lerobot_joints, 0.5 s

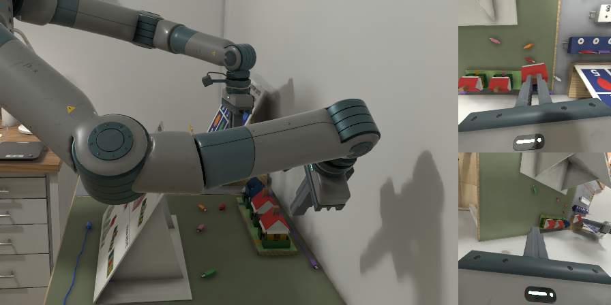R joints 52 38 -32 63 -90 98 -172, 691 -317 1021, -5 65 -76, -5 76 65, 0. L joints 74 36 -86 86 -102 84 -122, 665 226 964, -1 0 -100, -14 99 0, 13. Torso joints 850. Base. Camera 393 -1230 1412, 17 94 -29, 99 -16 5
{"right_j1.pos": 52.3, "right_j2.pos": 38.3, "right_j3.pos": -32.2, "right_j4.pos": 63.0, "right_j5.pos": -89.7, "right_j6.pos": 97.6, "right_j7.pos": -171.6, "right_grip.pos": 0, "left_j1.pos": 74.3, "left_j2.pos": 35.8, "left_j3.pos": -85.8, "left_j4.pos": 85.9, "left_j5.pos": -102.1, "left_j6.pos": 83.9, "left_j7.pos": -121.7, "left_grip.pos": 10, "t1.pos": 849.7, "forward.pos": 0.0, "left.pos": 0.0, "turn_left.pos": 0.0}

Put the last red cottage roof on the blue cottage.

{"right_j1.pos": 52.3, "right_j2.pos": 38.3, "right_j3.pos": -32.2, "right_j4.pos": 63.1, "right_j5.pos": -89.6, "right_j6.pos": 97.6, "right_j7.pos": -171.5, "right_grip.pos": 0, "left_j1.pos": 75.0, "left_j2.pos": 26.8, "left_j3.pos": -86.4, "left_j4.pos": 68.3, "left_j5.pos": -101.7, "left_j6.pos": 81.7, "left_j7.pos": -139.0, "left_grip.pos": 7, "t1.pos": 849.7, "forward.pos": 0.0, "left.pos": -0.1, "turn_left.pos": 0.0}
